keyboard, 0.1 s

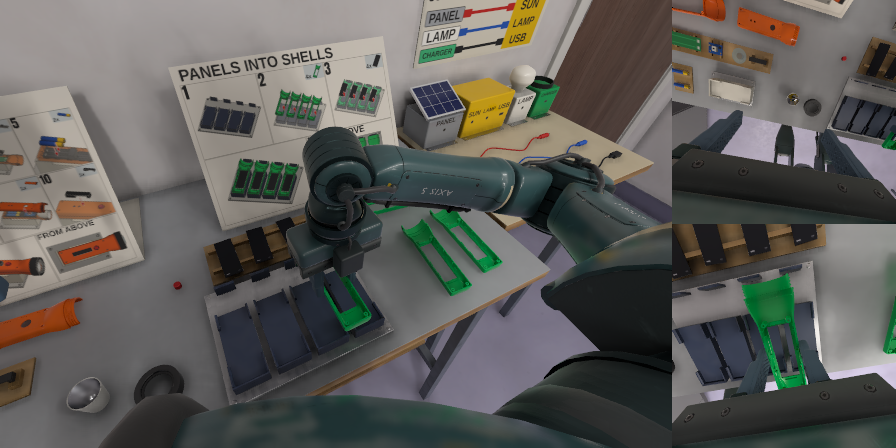R -3 400 274, -2 100 4, 88 0 47, 41. L -344 232 126, 0 100 0, 90 0 44, 110. Base. Head -26 46. Camera 477, 0 72 70, 100 0 0

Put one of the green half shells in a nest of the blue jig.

R> a21 f1 s9 x9
